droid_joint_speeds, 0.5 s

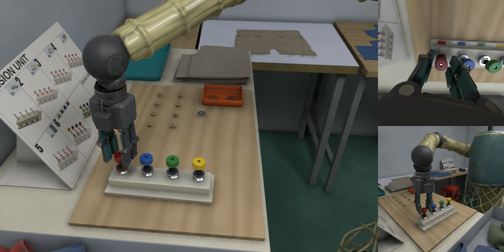R joints 100 -15 67 54 -67 -75 -31, 791 354 909, 0 0 -100, -100 -9 0, 36. Torso joints 631. Base. Camera 374 843 1426, 36 -73 -58, -90 -44 0

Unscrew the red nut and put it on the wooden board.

[0.08, -0.04, -0.16, 0.00, 0.20, 0.09, 1.91, 0.68, 0.001, 0.000, 0.000, 0.000]
